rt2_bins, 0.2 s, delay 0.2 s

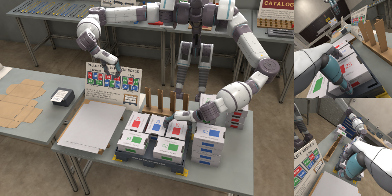R 632 -421 1082, 0 0 -100, 2 100 0, 31, tips 22 32 153, 30 83 155, 6 84 155. L 784 20 874, 0 -22 -97, 0 97 -22, 119, tips 21 14 152, 30 -129 154, 5 -130 155. Base. Camera 1796 176 2035, -70 -23 -67, -27 96 -5

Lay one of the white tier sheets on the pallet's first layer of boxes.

0 129 137 94 93 128 128 188 128 128 128 128 128 128 128 128 128 123 132 164 128 128 128 0 128 128 128 128 128 128 128 128 128 128 128 128
